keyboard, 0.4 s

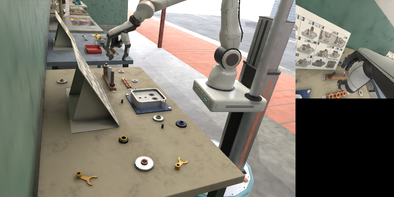R -132 345 1150, 0 100 0, -99 0 15, 48, tips 22 29 177, 33 98 178, 9 98 178, -14 57 94, -30 55 85. Base. Camera 534, 4 45 89, 100 -9 0

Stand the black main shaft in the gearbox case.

> a14 f40 s17 e1 x15 thumb 0 4 0 middle 0 -4 0 ring 0 1 0 little 0 0 -1
